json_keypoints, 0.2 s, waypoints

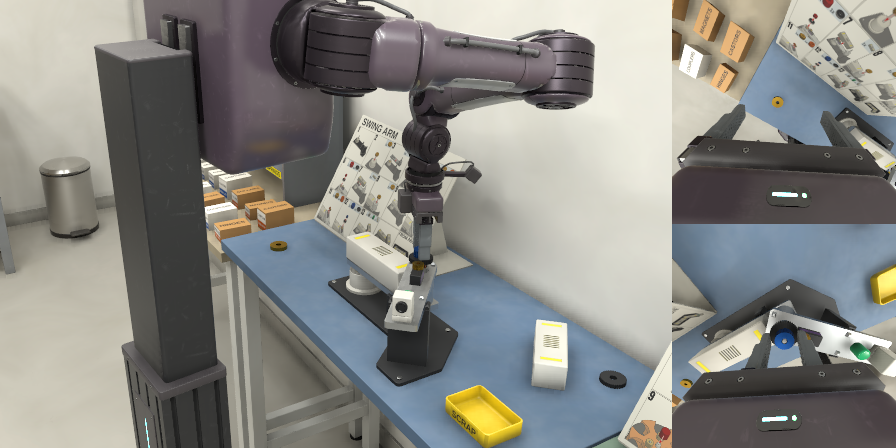R 365 -59 182, 0 0 -100, -50 -87 0, 38. L 426 447 252, -1 0 -100, 40 -92 0, 110. Base. Camera -475 -977 772, 53 75 -40, 82 -58 -1
{"right": {"points": [364.9, -59.0, 301.9, 379.4, -33.6, 181.9, 350.6, -84.0, 181.8]}, "left": {"points": [426.8, 446.9, 372.1, 452.1, 387.1, 252.1, 400.0, 506.2, 252.2]}, "base": [0.0, 0.0, 0.000]}

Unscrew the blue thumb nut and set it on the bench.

{"right": {"points": [364.7, -58.8, 302.0, 388.3, -42.0, 181.9, 340.8, -75.5, 182.0]}, "left": {"points": [426.7, 446.8, 372.4, 452.0, 387.1, 252.3, 399.9, 506.2, 252.5]}, "base": [0.1, 0.0, 0.000]}
